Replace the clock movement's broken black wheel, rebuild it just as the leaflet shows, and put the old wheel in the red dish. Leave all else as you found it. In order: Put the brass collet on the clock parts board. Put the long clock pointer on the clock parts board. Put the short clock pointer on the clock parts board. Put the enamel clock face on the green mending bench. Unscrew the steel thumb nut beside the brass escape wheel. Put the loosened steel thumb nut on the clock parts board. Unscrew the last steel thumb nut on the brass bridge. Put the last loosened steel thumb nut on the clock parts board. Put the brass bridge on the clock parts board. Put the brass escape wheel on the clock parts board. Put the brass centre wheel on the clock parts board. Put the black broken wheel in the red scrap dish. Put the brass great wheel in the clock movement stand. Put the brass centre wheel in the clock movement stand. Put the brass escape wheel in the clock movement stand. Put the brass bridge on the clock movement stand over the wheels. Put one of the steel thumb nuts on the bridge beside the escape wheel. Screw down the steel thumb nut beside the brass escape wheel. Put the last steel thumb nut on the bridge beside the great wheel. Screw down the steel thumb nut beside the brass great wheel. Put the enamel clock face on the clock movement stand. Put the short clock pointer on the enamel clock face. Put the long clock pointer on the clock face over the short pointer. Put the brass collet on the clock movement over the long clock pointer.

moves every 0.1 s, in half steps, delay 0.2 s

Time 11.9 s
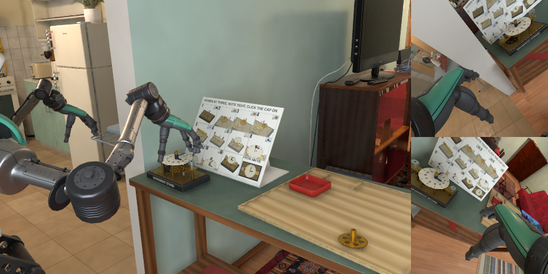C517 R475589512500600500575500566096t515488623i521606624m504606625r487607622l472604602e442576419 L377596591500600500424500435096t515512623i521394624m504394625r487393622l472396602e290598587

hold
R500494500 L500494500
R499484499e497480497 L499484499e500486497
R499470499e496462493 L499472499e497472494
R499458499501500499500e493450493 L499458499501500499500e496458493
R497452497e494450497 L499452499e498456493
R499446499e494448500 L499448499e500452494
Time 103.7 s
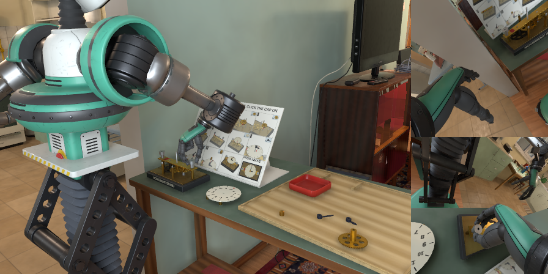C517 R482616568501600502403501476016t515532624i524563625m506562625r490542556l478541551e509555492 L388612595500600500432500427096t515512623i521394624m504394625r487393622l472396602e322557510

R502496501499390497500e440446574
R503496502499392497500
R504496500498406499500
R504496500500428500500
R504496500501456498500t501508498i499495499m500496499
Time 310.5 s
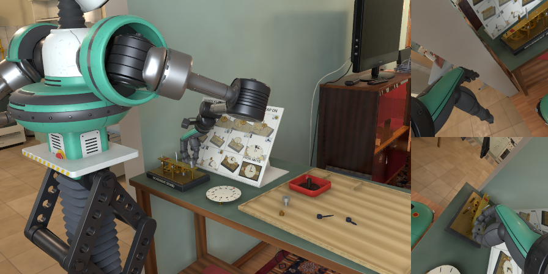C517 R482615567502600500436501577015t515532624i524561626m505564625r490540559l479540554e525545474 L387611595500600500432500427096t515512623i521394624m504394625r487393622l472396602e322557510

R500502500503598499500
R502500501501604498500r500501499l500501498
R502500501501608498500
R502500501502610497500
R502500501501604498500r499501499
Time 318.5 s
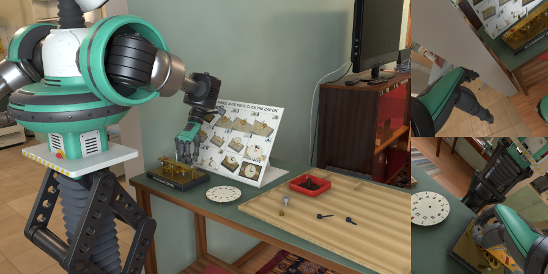C517 R482616568502600501436502423020t515529624i524563625m506565625r490540566l479539560e497544511 L387612595500600500432500427096t515512623i521394624m504394625r487393622l472396602e322557510

R500500500502608501500t502515495i499493497m499490496
R500500500503610502500i499493498m499489496r500500497l501500497
R500500500504610500500t501514496r500500497
R500498500503610499500t500514496r500500497l500500498
R502500501503610502500r500500497l500500498
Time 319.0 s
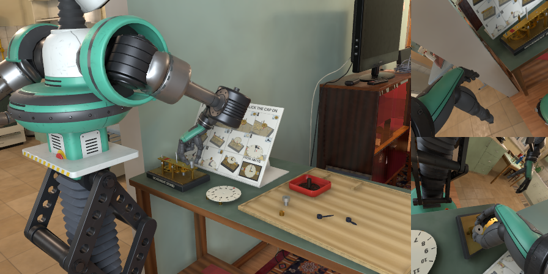C517 R482616567502600500400502509016t516532623i523562625m506563625r490540562l479540556e514552490 L387612595500600500432500427096t515512623i521394624m504394625r487393622l472396602e322557510

R500500500503606502500e514520418
R500500500504602500500r500501497l500501498e489542430
R500500500503600499500
R500500500503600499500
R500500500503602499500r499501499l500501498
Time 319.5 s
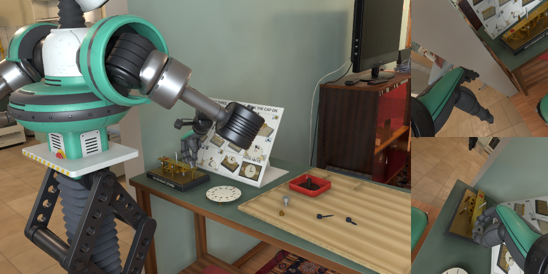C517 R482616567501600500452500588016t516532624i523562625m506563625r491540558l479540553e519559468 L387612595500600500432500427096t515512623i521394624m504394625r487393622l472396602e322557510

R501502498503606499500
R503502499504608498500
R503502499502610497500r500501499
R504502498501600498500
R502502497501578498500
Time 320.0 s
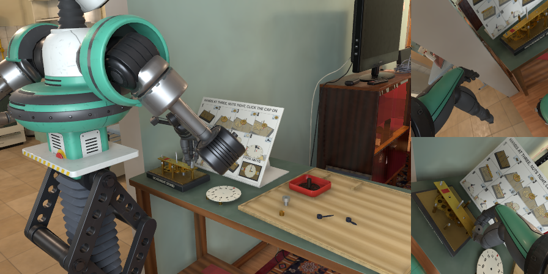C517 R482616567501600501545499589016t516532624i523562625m506563626r490541557l478541551e506573464 L387612595500600500432500427096t515512623i521394624m504394625r487393622l472396602e322557510

R502502497499550497500t499508498i500496499m500494498
Rt500501500i500499500m500499500
R502502497498496499500t500499500i500501500m500501500
R502502497500474500500t500499500i499502500m500502500
R502502497500450500500t499498500i499502500m500502500
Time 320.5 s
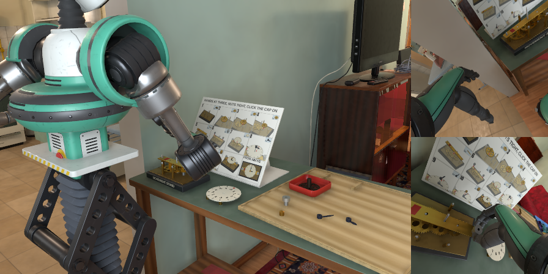C517 R482616567501600501582498557017t517531624i524563625m506564626r490542556l478541551e492579473 L387612595500600500432500427096t515512623i521394624m504394625r487393622l472396602e322557510

R501500498497422501500t499498500i500502500m500503500e565472459
R500498500497400501500t499493500i500507500m500507500r500499502l500499501
R498498499499390502500t499494500i500507500r500499503l500499503
R498496499499390502500t499495500i500505500r500499507l500498506
R500496500499392502500r500499506l501499505
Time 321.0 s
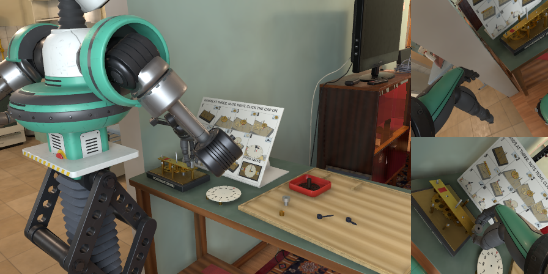C517 R482616567502600500531499595029t516525624i523569625m506570626r490541557l478541552e505574465 L388612595500600500432500427096t515512623i521394624m504394625r487393622l472396602e322557510

R502496501500396504500
R503496502500398504500i500499500r500500502l500500502e537444537
R502496504501400503500r500500502l500500502
R502496504501396503500r500500502
R499496502498392503500
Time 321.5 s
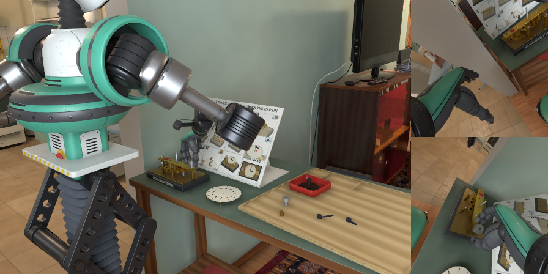C517 R482616567503600500439502579035t515522624i523572625m506572626r490540564l478539558e519559467 L388611595500600500432500427096t515512623i521394624m504394625r487393622l472396602e322557510

R498494503498390503500l500500501
R500496504499390502500t500502500i500498500m500496499
R500496504499392502500t500504500i500495500m500494499
R501496503499392502500t500504500e443462601
R499496502499390502500t499504500i500495500m500495500
